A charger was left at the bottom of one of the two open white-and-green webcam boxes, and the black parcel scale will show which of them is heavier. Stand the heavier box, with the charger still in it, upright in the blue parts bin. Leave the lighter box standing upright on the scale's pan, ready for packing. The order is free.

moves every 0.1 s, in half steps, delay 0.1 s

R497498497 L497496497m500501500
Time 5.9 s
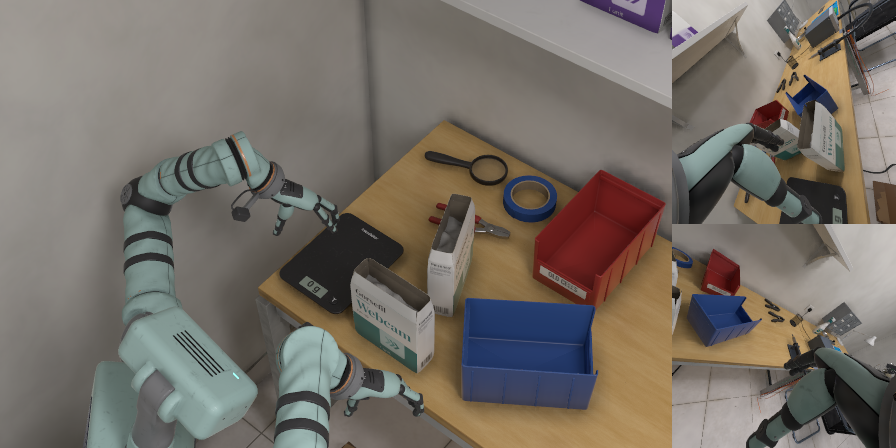C549 R494834444501600501600499507080t513490603i518589604m503589605e464789366 L464842539499600501400499494081t513510603i518411604m503410605e388844561

L513500493500494500500t500499500i500501500
L534506486500486500500t500492502i500505501m500503500
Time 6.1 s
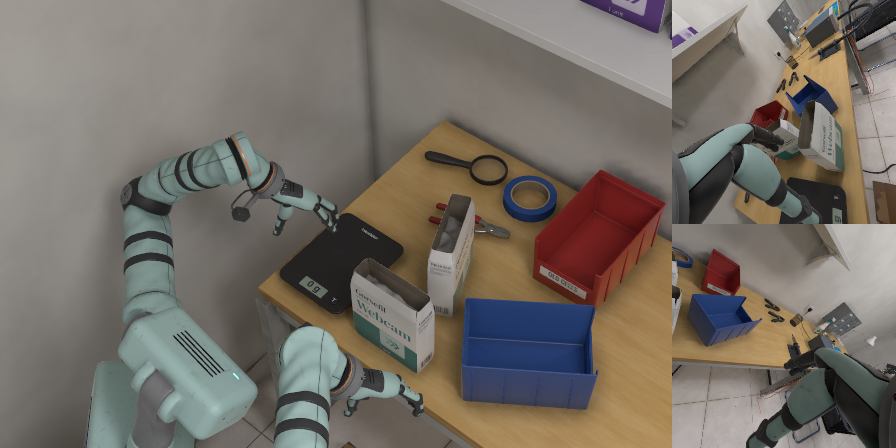C549 R493834444501600501600499507080t513490603i518589604m503589605e464789366 L466842539498600501400498492081t513510603i518411604m503411605e389843561

L550510482500476500500t500498501i500502501
L555512482500470500500t500498501i500502501m500503500
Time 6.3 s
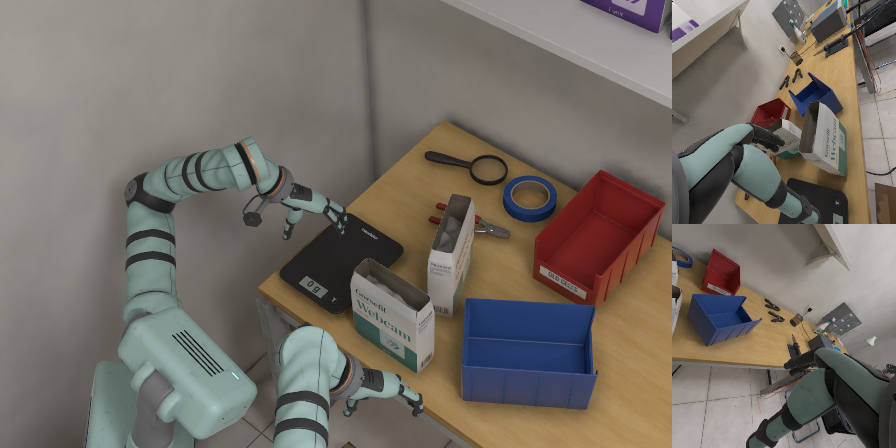C549 R494834444501600501600499507080t513490603i518589604m503589605e464789366 L471843537498600501401498484080t513506604i518414605m503413605e393840561

L555514482501466499500
R497496497 L550514482501466499500
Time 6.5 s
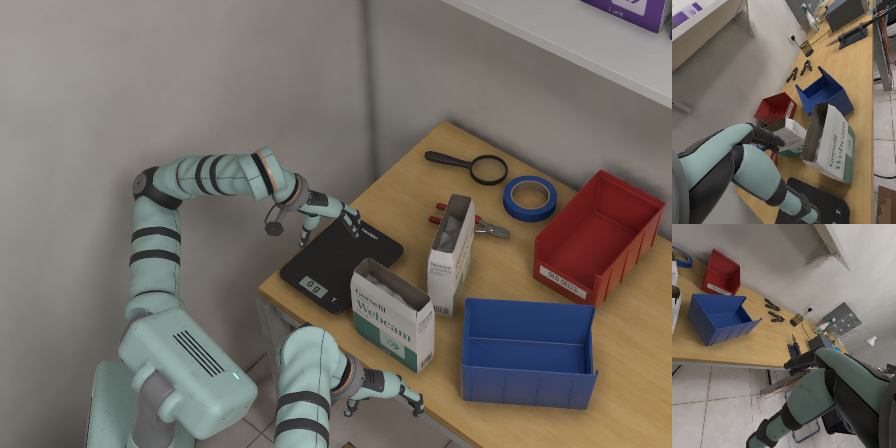C549 R494834444501600501600499507080t513490603i518589604m503589605e464789366 L477845535497600501404498471080t513507604i518414605m503414605e397836560

L547512482500466497500
L543512483500466497500
